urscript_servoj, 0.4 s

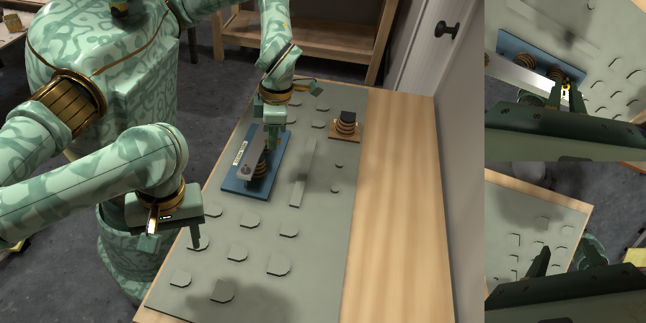R joints 141 81 -111 120 -122 127 -126, 399 -390 162, 0 0 -100, -87 -49 0, 60. L joints 131 -3 -112 79 150 -90 113, 486 -62 142, 0 0 -100, 25 -97 0, 15. Torso joints 239. Base. Camera 613 -673 686, -22 68 -70, 95 31 0
servoj([2.4573, 1.4152, -1.9380, 2.0950, -2.1249, 2.2200, -2.1915]) # right
rq_move(117) # right
servoj([2.2876, -0.0482, -1.9490, 1.3801, 2.6259, -1.5741, 1.9715]) # left
rq_move(221) # left
set_torso([0.239])
set_base([0.000, 0.000, 0.0000])

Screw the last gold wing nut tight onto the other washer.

servoj([2.4632, 1.4143, -1.9358, 2.0934, -2.1258, 2.2286, -2.1967]) # right
servoj([2.2935, -0.1194, -1.9059, 1.3804, 2.6272, -1.5816, 2.3755]) # left
rq_move(238) # left
set_torso([0.236])
set_base([0.000, 0.000, -0.0001])
